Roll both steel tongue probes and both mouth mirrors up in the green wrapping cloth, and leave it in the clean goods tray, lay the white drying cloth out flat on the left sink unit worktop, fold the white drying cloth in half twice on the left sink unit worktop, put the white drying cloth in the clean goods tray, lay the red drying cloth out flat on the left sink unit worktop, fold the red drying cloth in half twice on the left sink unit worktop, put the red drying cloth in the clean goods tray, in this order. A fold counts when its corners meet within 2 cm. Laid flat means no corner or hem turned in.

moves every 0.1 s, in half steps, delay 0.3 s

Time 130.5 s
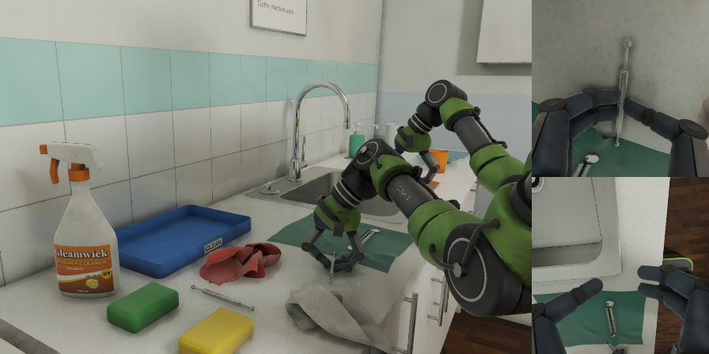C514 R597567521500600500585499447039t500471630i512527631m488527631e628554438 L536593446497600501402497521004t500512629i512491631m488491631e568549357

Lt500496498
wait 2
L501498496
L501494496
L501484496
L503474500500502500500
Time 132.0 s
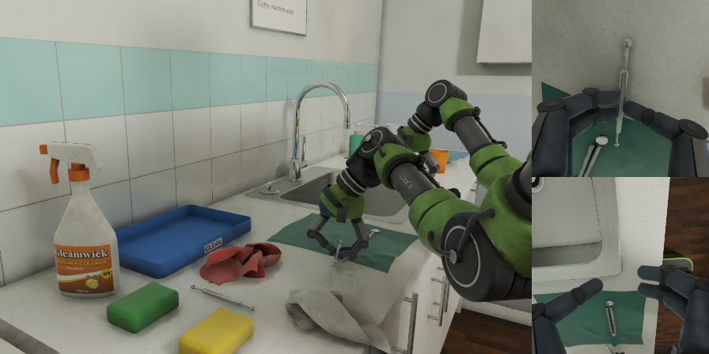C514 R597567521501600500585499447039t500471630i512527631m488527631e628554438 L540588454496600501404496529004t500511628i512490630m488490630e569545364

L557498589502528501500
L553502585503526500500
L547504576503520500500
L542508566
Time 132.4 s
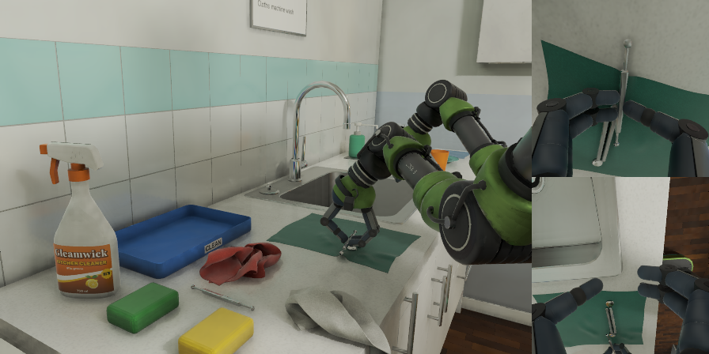C514 R597567521501600500585499447039t500471630i512527631m488527631e628554438 L549587468496600501410496544004t500511628i512491630m488491630e572537375

L534510550
L524510534
L515510517
L508508506
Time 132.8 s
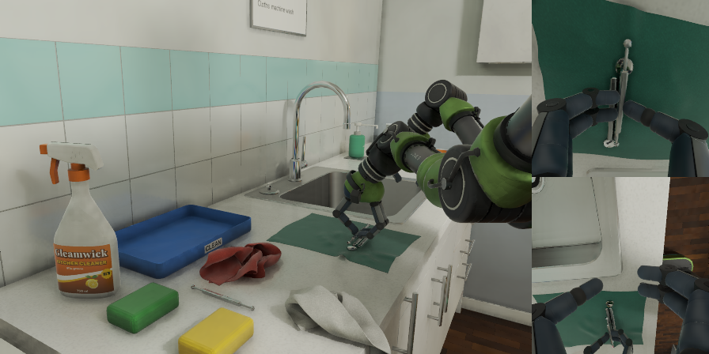C514 R597567521501600500585499447039t500471630i512527631m488527631e628554438 L557588481496600501415496553004t500511628i512491630m488491630e575528385

hold
hold
hold
hold
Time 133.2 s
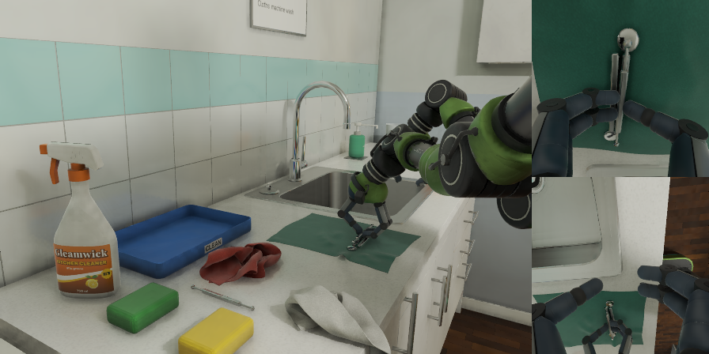C514 R597567521501600500585499447039t500471630i512527631m488527631e628554438 L559590485496600502415496553004t500511628i512491630m488491630e575525388

Lt500498499i500502499m500502499
Lt500499500i500501500m500501500
Lt500502500i500498500m500498500
Lt500503500i500497500m500497500
L500498497t500504500i500496500m500496500
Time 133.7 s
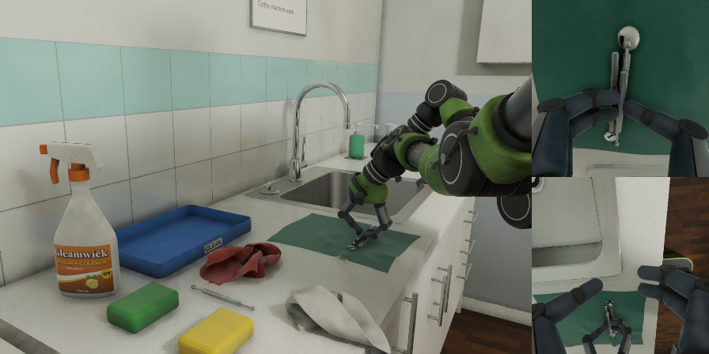C514 R597567521501600500585499447039t500471630i512527631m488527631e628554438 L559591485496600502415496553004t500512629i512490630m488490630e575525388

Lt500502500i500496500m500496500
Lt500501500
Lt500501500
hold
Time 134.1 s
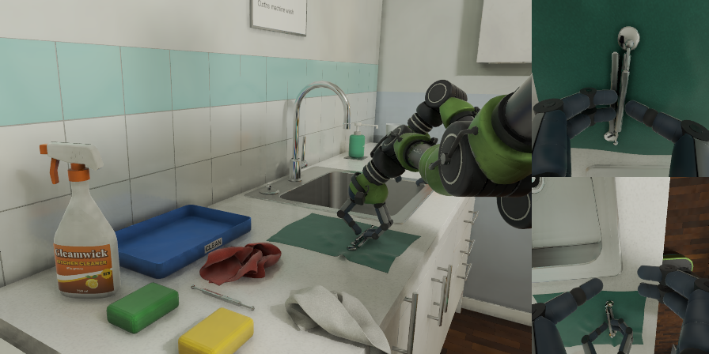C514 R597567521501600500585499447039t500471630i512527631m488527631e628554438 L559591485496600502415496553011t500515629i512487630m488487630e575525388

L501498496
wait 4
L499486494i500499500m500499500
L498474493t500502500i500498500m500498500
L493456487500498500500
L485446478500496500500
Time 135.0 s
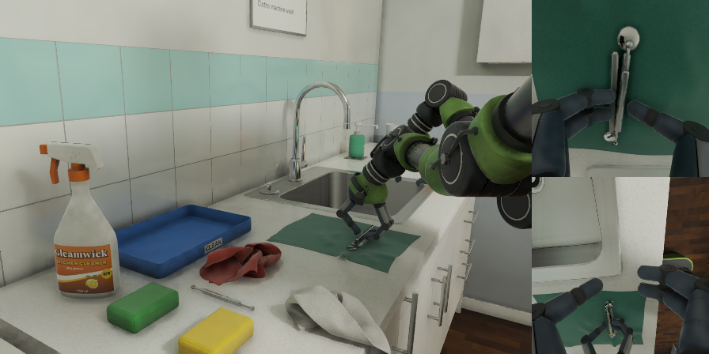C514 R597567521501600500585499447039t500471630i512527631m488527631e628554438 L559591485496600502415496553014t500516629i512485630m488485630e575525388

L465448457500486500500
L441458436498474499500
L423468416500466497500
L411474407500460497500
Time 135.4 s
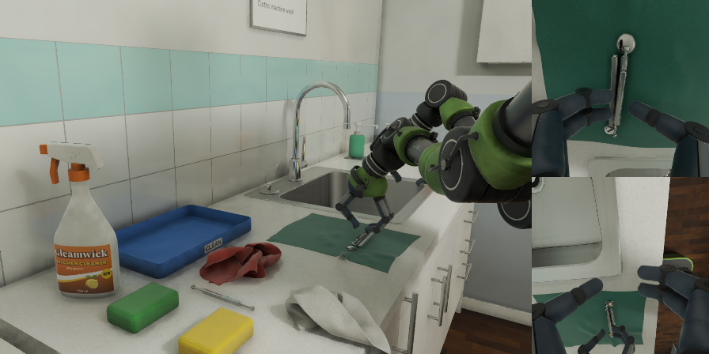C514 R597567521501600500585499447039t500471630i512527631m488527631e628554438 L558584483496600502415496552017t500518629i512484630m488483631e574529385

L407478401498458496500
L407478401497458498500
L407480401497458498500
L407480401498458499500
